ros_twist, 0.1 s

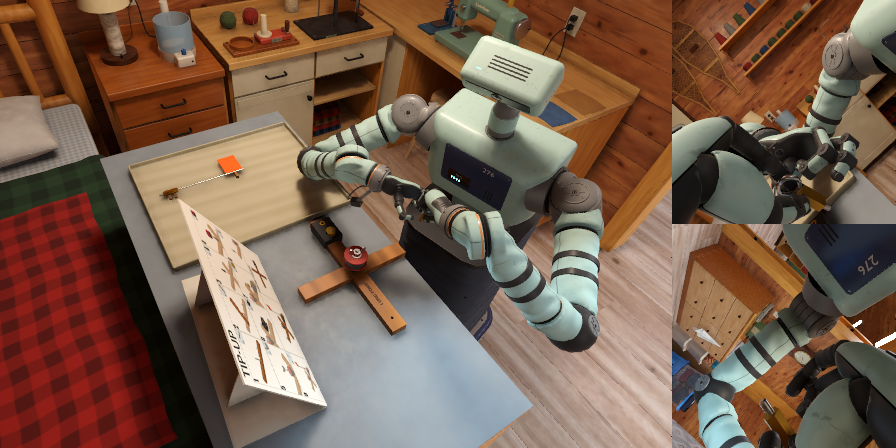R 384 13 228, 42 90 -11, -90 43 0, 21, tips 14 16 90, 14 63 91, 5 37 62. L 393 19 250, -21 -40 -89, 27 86 -44, 1, tips 13 -30 104, 13 -49 105, 5 -38 53. Base. Camera 1023 298 913, -52 -43 -74, -69 72 7

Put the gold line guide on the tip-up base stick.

right_twist: {linear: {x: -0.057, y: -0.119, z: 0.011}, angular: {x: 0.00, y: 0.00, z: 0.00}}
right_gripper: {position: 0.021}
right_thumb: {thumb_x: 0.000, thumb_y: 0.000, thumb_z: 0.000}
right_index: {index_x: 0.000, index_y: 0.000, index_z: 0.000}
right_middle: {middle_x: 0.000, middle_y: 0.000, middle_z: 0.000}
left_twist: {linear: {x: 0.060, y: 0.030, z: -0.012}, angular: {x: 0.18, y: -0.06, z: 0.08}}
left_gripper: {position: 0.000}
left_thumb: {thumb_x: 0.000, thumb_y: 0.000, thumb_z: 0.000}
left_index: {index_x: 0.000, index_y: 0.000, index_z: 0.000}
left_middle: {middle_x: 0.000, middle_y: 0.000, middle_z: 0.000}
cmd_vel: {linear: {x: 0.000, y: 0.000}, angular: {z: 0.00}}
